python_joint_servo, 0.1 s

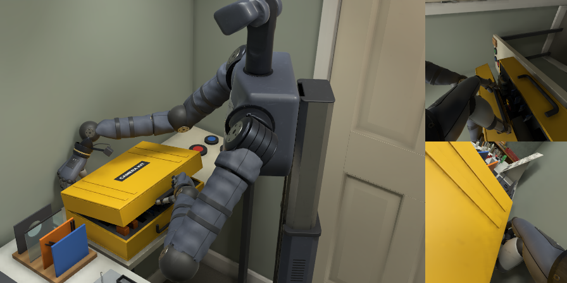R joints 37 16 -28 59 53 -62 -49, 629 -157 71, 1 -5 -100, 56 83 -4, 32, tips 15 14 124, 15 79 125, 6 43 74, -10 40 66, -21 39 60. L joints 37 38 -97 125 -5 -25 -27, 300 -67 155, 70 -47 -54, 56 83 0, 85, tips 17 5 125, 26 -95 127, 5 -95 126, -10 -43 56, -22 -42 51. Torso joints 820. Base. Camera 153 1429 1290, 1 -85 -53, -100 -3 3
right.servo_j([0.649, 0.285, -0.486, 1.029, 0.925, -1.086, -0.857])
right.gripper.move(0.032)
right.move_thumb(0.015, 0.014, 0.124)
right.move_index(0.015, 0.079, 0.125)
right.move_middle(0.006, 0.043, 0.074)
right.move_ring(-0.010, 0.040, 0.066)
right.move_little(-0.021, 0.039, 0.060)
left.servo_j([0.646, 0.665, -1.692, 2.180, -0.090, -0.445, -0.463])
left.gripper.move(0.085)
left.move_thumb(0.017, 0.005, 0.125)
left.move_index(0.026, -0.095, 0.127)
left.move_middle(0.005, -0.095, 0.126)
left.move_ring(-0.010, -0.043, 0.056)
left.move_little(-0.022, -0.042, 0.051)
torso.move(0.820)
base.move(0.000, 0.000, 0.000)

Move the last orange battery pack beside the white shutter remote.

right.servo_j([0.646, 0.273, -0.485, 0.983, 0.932, -1.051, -0.895])
right.move_thumb(0.015, 0.015, 0.124)
right.move_index(0.015, 0.079, 0.126)
right.move_middle(0.006, 0.044, 0.074)
right.move_ring(-0.010, 0.041, 0.065)
left.servo_j([0.646, 0.655, -1.693, 2.181, -0.090, -0.449, -0.464])
left.gripper.move(0.070)
left.move_thumb(0.016, -0.009, 0.127)
left.move_index(0.023, -0.095, 0.127)
left.move_middle(0.007, -0.094, 0.126)
left.move_little(-0.021, -0.041, 0.052)
